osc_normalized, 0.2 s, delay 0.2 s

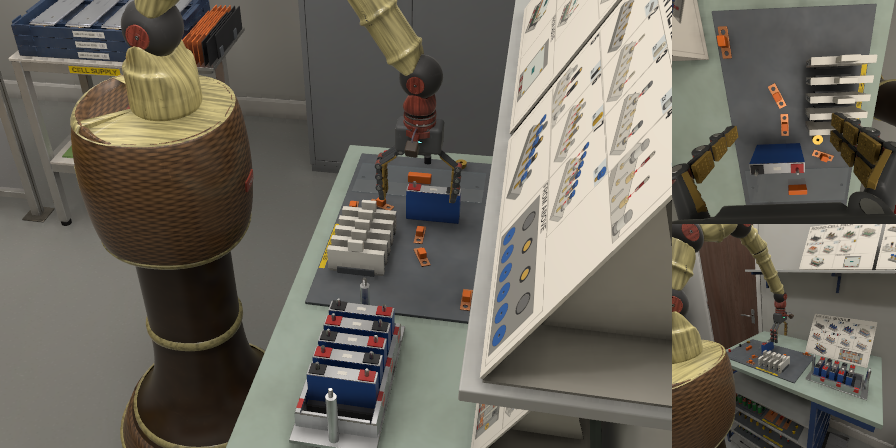R 602 -121 144, -1 -1 -100, -100 6 1, 131. Base. Camera 707 -1544 1136, -16 79 -59, 99 16 -4

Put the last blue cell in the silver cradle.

[0.051, 0.247, 0.001, 0.000, 0.000, 0.000, -0.99, 0.000, 0.000, 0.000]
